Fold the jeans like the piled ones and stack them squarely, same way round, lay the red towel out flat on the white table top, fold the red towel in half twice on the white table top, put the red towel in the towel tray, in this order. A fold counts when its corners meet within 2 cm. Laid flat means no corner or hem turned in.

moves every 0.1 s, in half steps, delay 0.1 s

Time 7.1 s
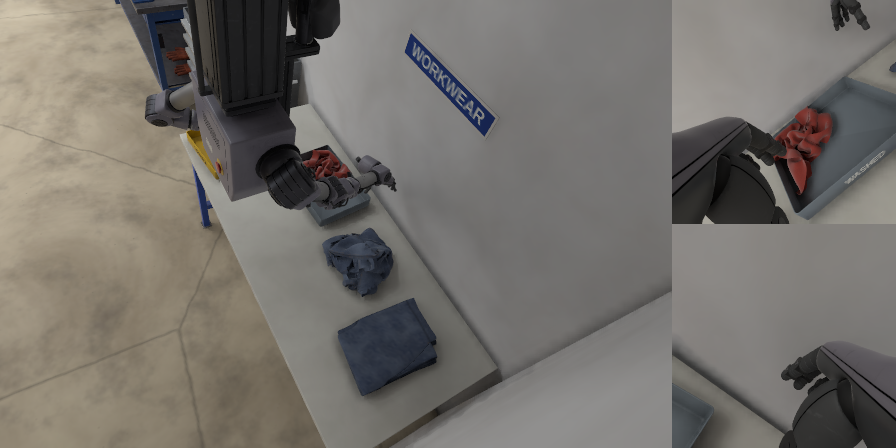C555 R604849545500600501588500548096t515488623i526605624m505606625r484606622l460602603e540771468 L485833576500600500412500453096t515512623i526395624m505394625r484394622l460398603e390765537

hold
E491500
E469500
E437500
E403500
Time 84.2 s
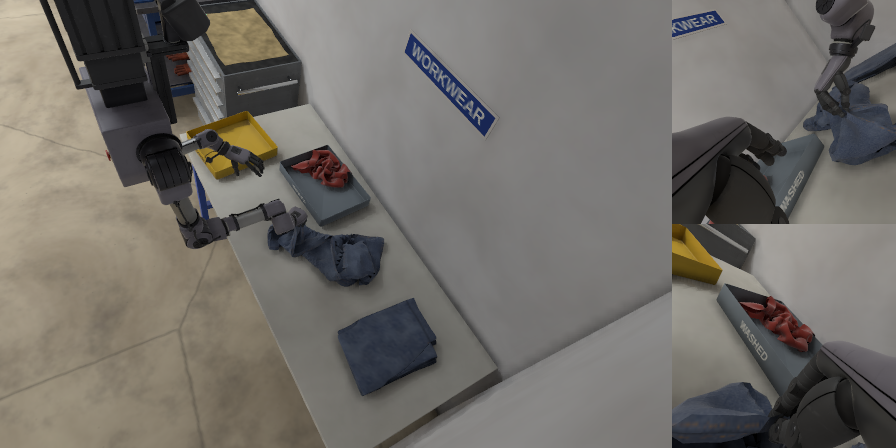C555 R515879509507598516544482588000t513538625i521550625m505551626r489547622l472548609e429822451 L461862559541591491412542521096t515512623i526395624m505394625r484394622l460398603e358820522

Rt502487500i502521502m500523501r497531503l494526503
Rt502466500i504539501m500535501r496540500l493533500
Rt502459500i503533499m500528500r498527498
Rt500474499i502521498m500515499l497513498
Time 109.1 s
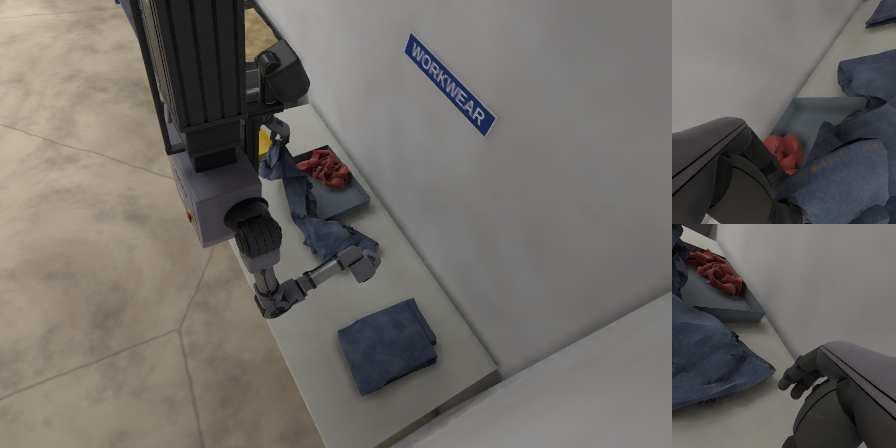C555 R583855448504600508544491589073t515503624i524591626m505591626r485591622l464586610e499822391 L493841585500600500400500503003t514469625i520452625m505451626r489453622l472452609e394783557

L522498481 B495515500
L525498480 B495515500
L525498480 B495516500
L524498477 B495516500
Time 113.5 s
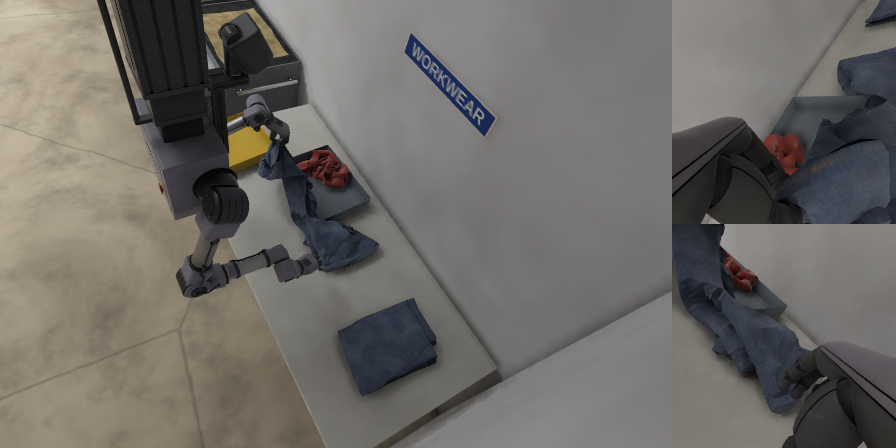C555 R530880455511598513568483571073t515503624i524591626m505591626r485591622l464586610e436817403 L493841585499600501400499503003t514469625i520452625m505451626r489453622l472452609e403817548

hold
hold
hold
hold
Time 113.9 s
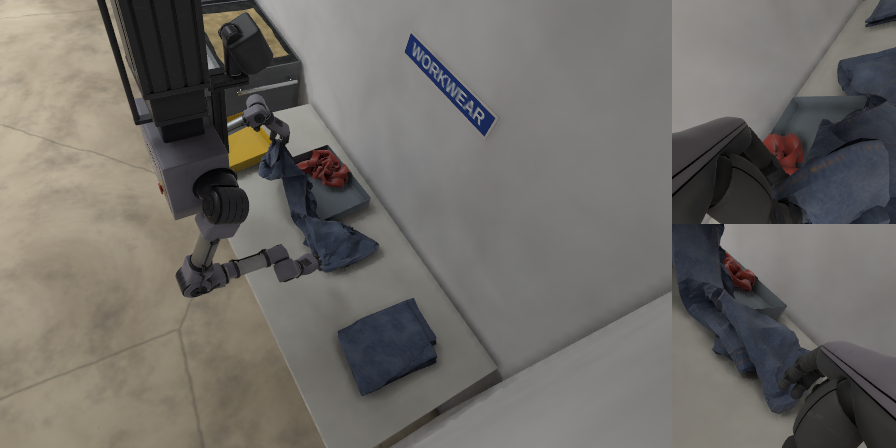C555 R530880455511598513568483571073t515503624i524591626m505591626r485591622l464586610e436817403 L493841585499600501400499503003t514469625i520452625m505451626r489453622l472452609e403817548

hold
hold
hold
hold
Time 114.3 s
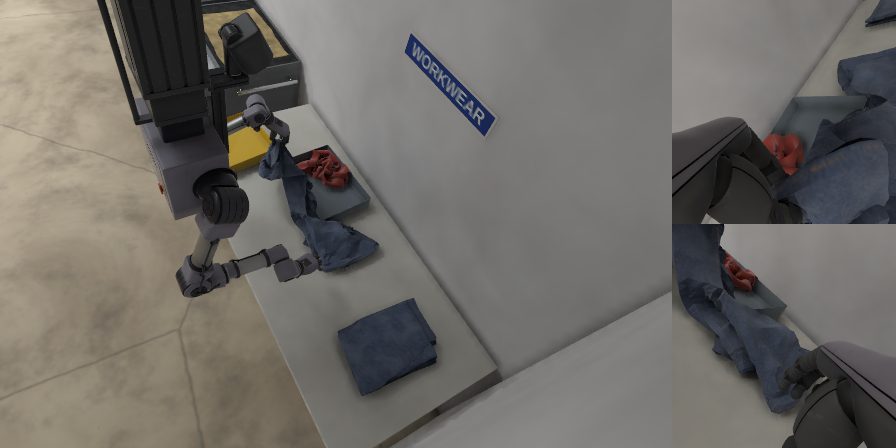C555 R530880455511598513568483571073t515503624i524591626m505591626r485591622l464586610e436817403 L493841585499600501400499503003t514469625i520452625m505451626r489453622l472452609e403817548

hold
hold
hold
hold
hold
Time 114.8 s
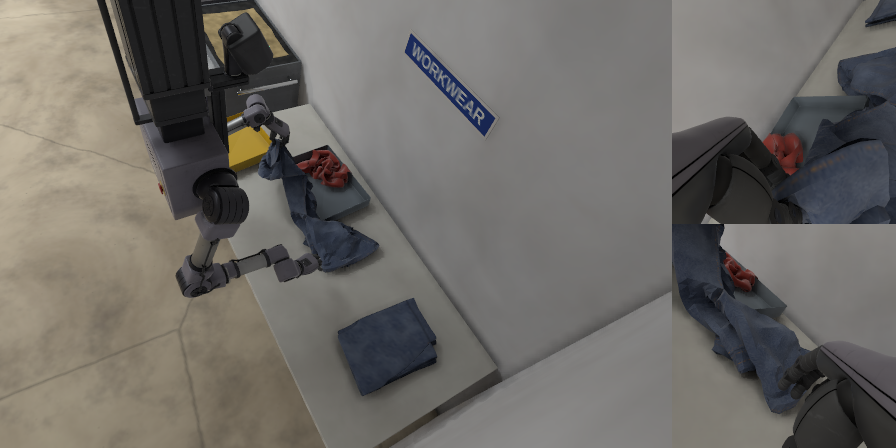C555 R530880455511598513568483571073t515503624i524591626m505591626r485591622l464586610e436817403 L493841585499600501400499503003t514469625i520452625m505451626r489453622l472452609e403817548

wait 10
L500498500
L501498498 B500501500
L504498493 B500503500
L506498490 B500506500
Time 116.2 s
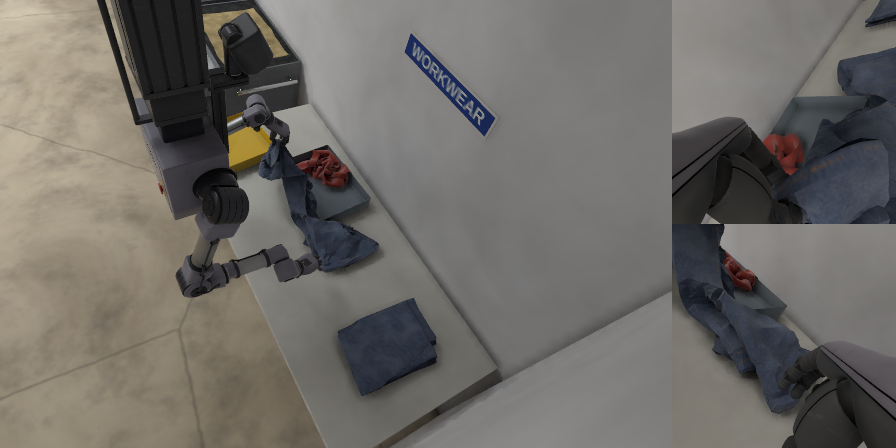C555 R530880455511598513568483571073t515503624i524591626m505591626r485591622l464586610e436817403 L493841584499600501400499503003t514469625i521452625m505451626r489453622l472452609e403817548

L508498486 B500509500
L511498485 B500511500
L513498482 B500513500
L513498477 B500514500
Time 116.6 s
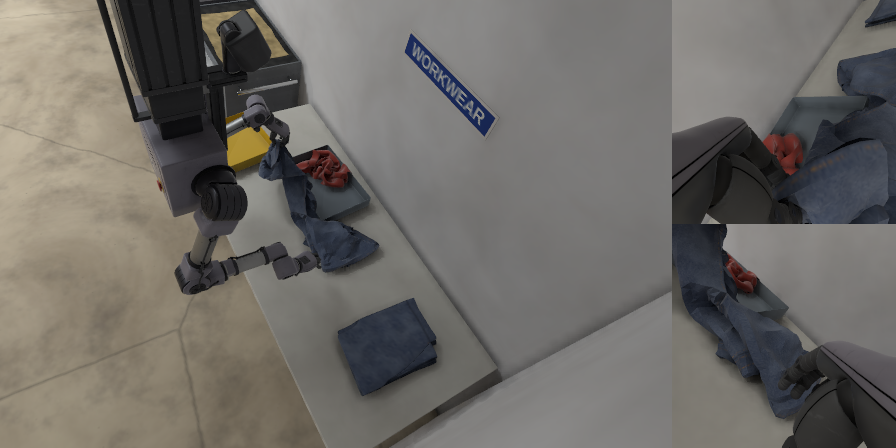C555 R529880458511598513568483571073t515503624i524591626m505591626r485591622l464586610e434817406 L493841584499600501400499503003t514469625i521452625m505451627r489453622l472452609e405819547

L514498476 B500515500
L515498474 B500515500
L516498472 B500516500
L515498474 B500516500
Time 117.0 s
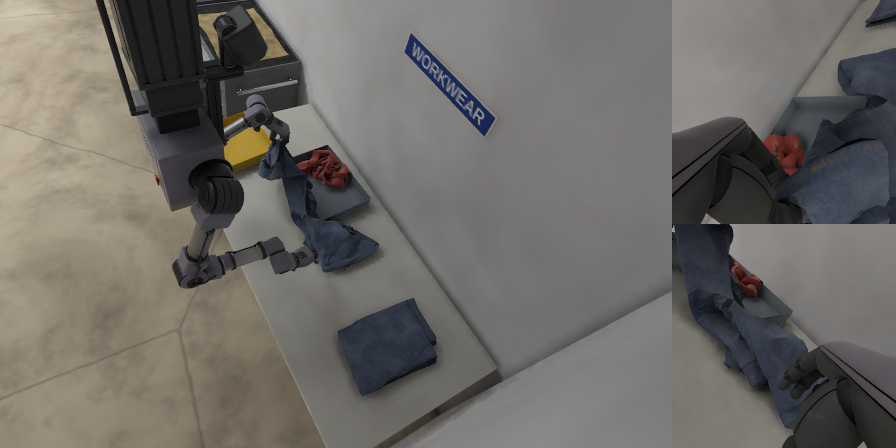C555 R526880463511598513568483571073t515503624i524591626m505591626r485591622l464586610e431817411 L493841585500600501400500503003t514469625i521452625m505451627r489453622l472452609e407821545

L514498476 B500515500
L513498477 B500514500
L512498479 B500512500
L512498484 B500511500
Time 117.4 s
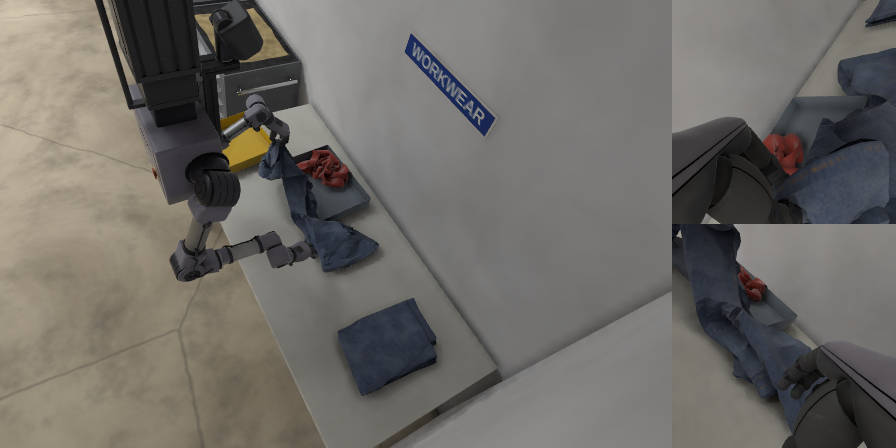C555 R523880469511598513568483571073t515503624i524591626m505591626r485591622l464586610e428817417 L493841585500600501400500503003t514469625i521452625m505451627r489453622l472452609e409822543

L511498485 B500509500
L506498490 B500506500
L503498495 B500503500
hold
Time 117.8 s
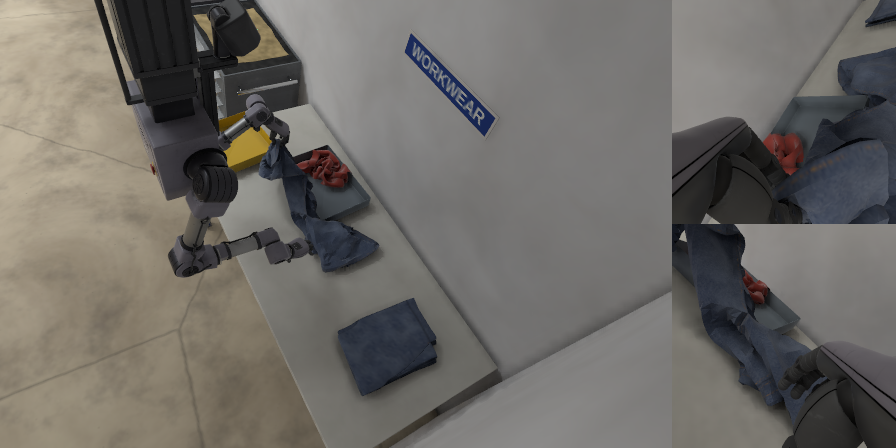C555 R521880472511598513568483571073t515503624i524591626m505591626r485591622l464586610e426817420 L493841585499600501400499503003t514469625i521452625m505451627r489453622l472452609e411822541

hold
hold
R512506511t500502500m500499500l500501500 L500498500
R524512523500502500500t500505500i500496500m500495500r500496500l501497500
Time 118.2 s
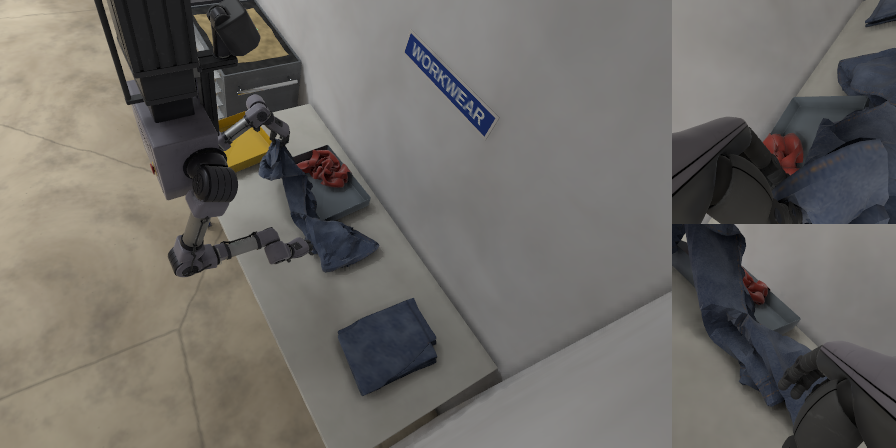C555 R521880472511598513568483571073t515503624i524591626m505591626r485591622l464586610e426817420 L493841585499600501400499503003t514469625i521452625m505451627r489453622l472452609e411822541

R532514529t500508500i499493500m500492500r501493500l501494500
R532514529500504500500t500510500i499490500m500490500r501490500l502491499
R531514527t500511500i499490500m500489500r501489500l502491499
R530512528t500511500i499489500m500489500r501489500l502491499
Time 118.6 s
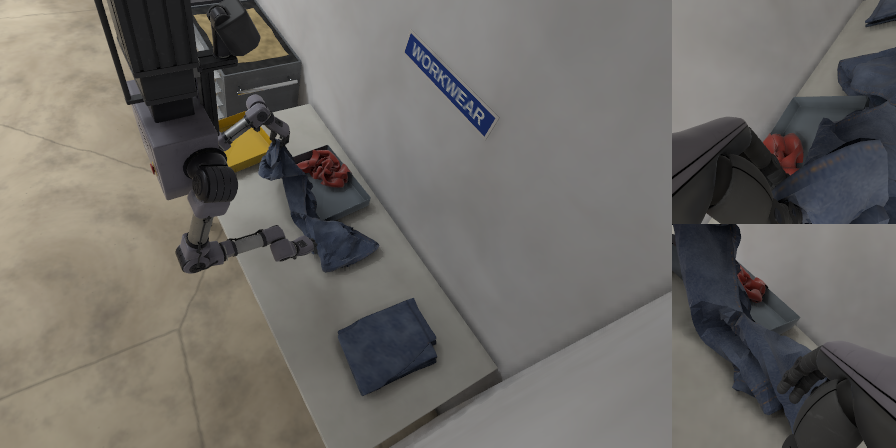C555 R527883477511599513569483570058t515511624i524584626m505583626r486584622l465580610e432819426 L493841584499600501400499503003t514469625i521452625m505451627r489453622l472452609e411822541

R530512528501502498500t500510500i499489500m500489500r501489499l501495500
R530514528501504498500t500509500i499494500m500494500r501494499l501495500
R530514528t500503500i500495500m500494500r500494500l501496500
R528514527500502500500t500503500i500496500
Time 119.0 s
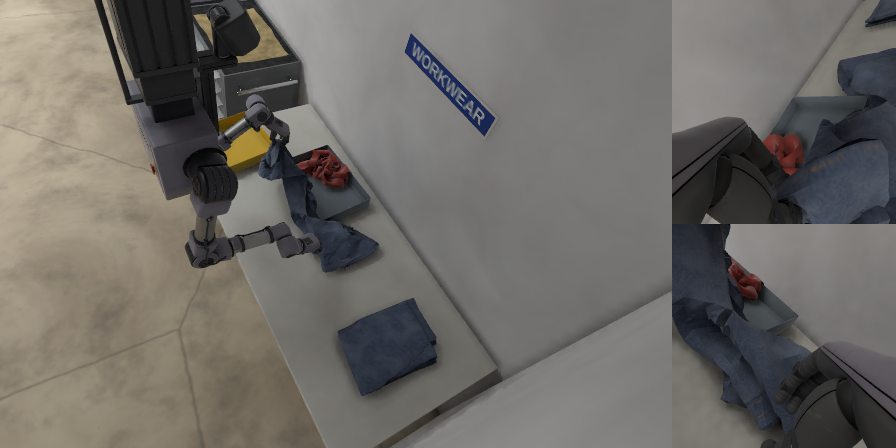C555 R533886483512598513570482569032t515523624i523571626m505570626r487571621l467571609e438821432 L493841584499600501400499503003t514469625i521452625m505451627r489453622l472452609e411822541

R524520523500502500500t500503499i500496499m500498499
R519528520t501512497i499492498m500496498
R515534518t499500500i500499500m500499500
R514534515t500504500i500498500m500498500r500496500l501496500
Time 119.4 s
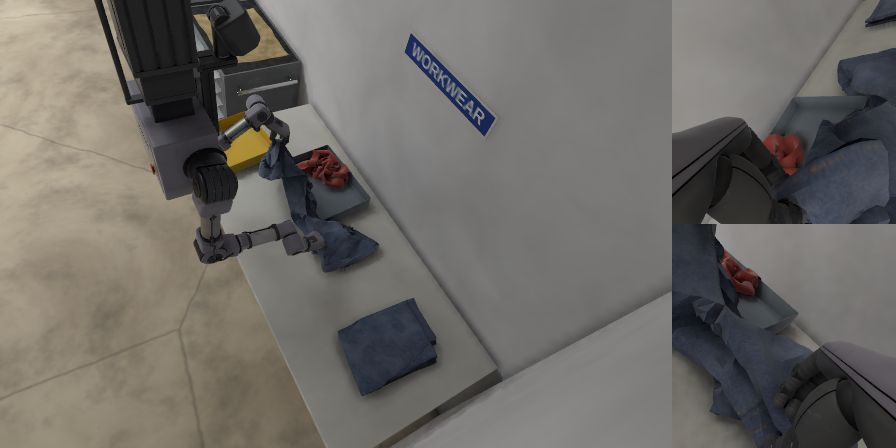C555 R538890488512598513571482568022t516529623i522565625m505566625r487568622l468568609e444822438 L493841585499600501400499503003t514469625i521452625m505451627r489453622l472452609e411822541

R508522509t499495502i500503501m500502501r500499500l500500501
Ri500503500l500501500
Rr500502500
Rt500499500i500503500
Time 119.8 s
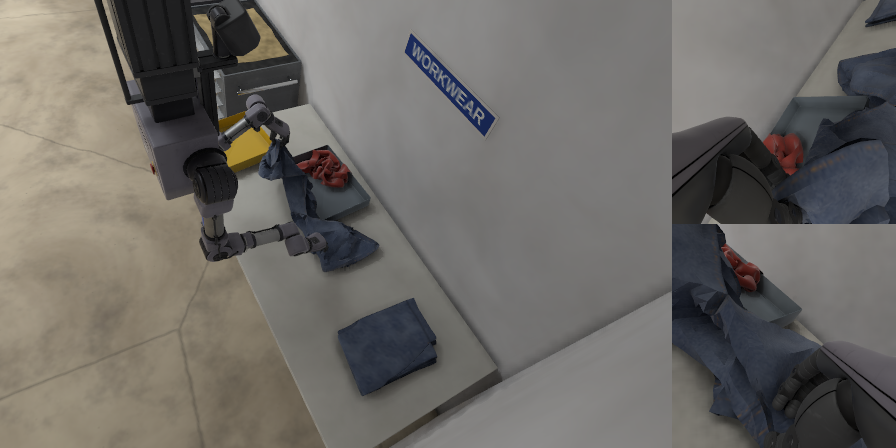C555 R540895490512598513571482568023t515528625i522565625m505566625r488566622l468567610e447823440 L493841585499600501400499503003t514469625i521452625m505451627r489453622l472452609e411822541

Ri500502501
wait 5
R500502500
R500506500
R499510502
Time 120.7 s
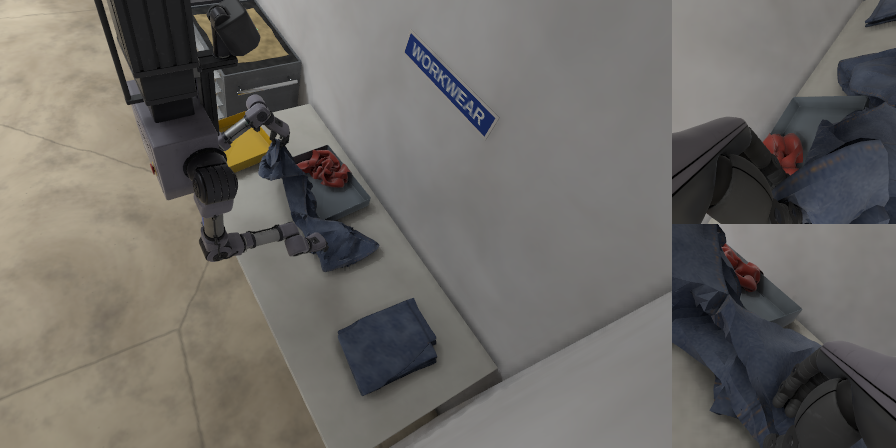C555 R540895489512598513571482568025t515527625i522567626m505567625r487567622l468568609e447823440 L493841585499600501400499503003t514469625i521452625m505451627r489453622l472452609e411822541

R499512502
R499512502i500500499
R500512500
R500512500
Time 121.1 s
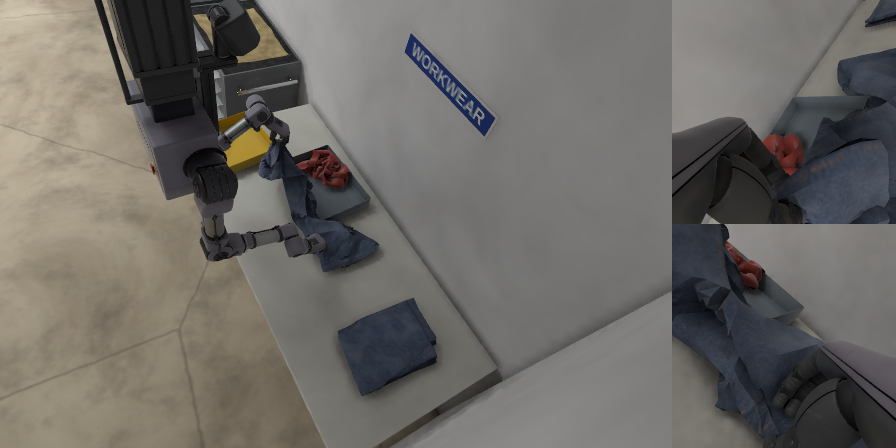C555 R540897490512598513571482568025t515527625i522567625m505567625r487567622l468568609e447823440 L493841585499600501400499503003t514469625i521452625m505451627r489453622l472452609e411822541

R499512502
R499512502i500500501
R497512501
R497514501
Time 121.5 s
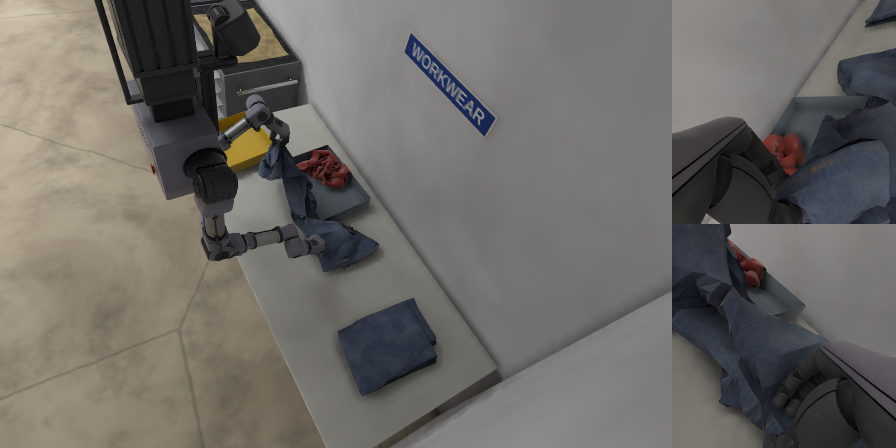C555 R540899490513598513571482568025t515527625i522566625m505567625r487567622l468568609e448823440 L493841585499600501400499503003t514469625i521452625m505451627r489453622l472452609e411822541

R496516500
R498498499
Ri500501501
hold
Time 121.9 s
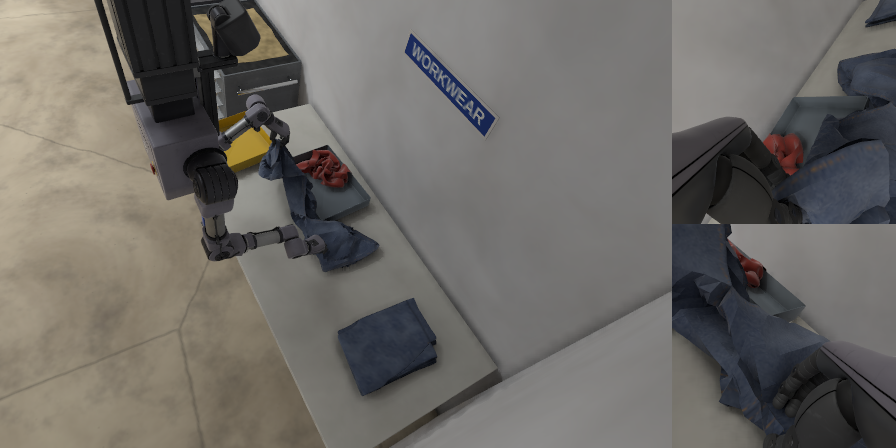C555 R540899490513598513571481568025t515527625i522566625m505567625r487567622l468568609e448823440 L493841584499600501400499503003t514469625i521452625m505451627r489453622l472452609e411822541

R499504502i500501500
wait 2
Rt500502500i500498500m500498500r500497500l500499500
Rt500506500i500495500m500495500r501494500l501496500
Rm500495500
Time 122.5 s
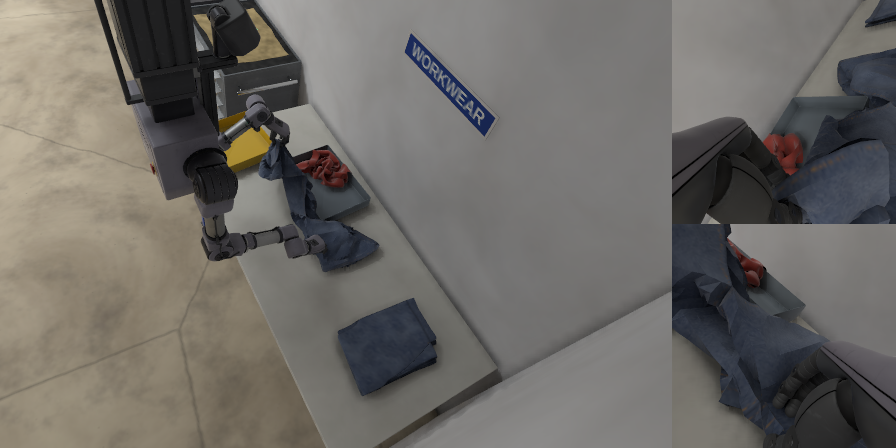C555 R540899490513598513571482568024t515527625i522566625m505567625r487567622l468568609e448823440 L493841584499600501400499503003t514469625i521452625m505451627r489453622l472452609e411822541

Rt500505500i499495500m500495500r501494500l501496500
Rt500505500i499494500m500495500r501494500l501496500
Rt500505500i499494500m500495500r501494500l501496500
Rt500505500i499494500m500494500r501494499l501496500
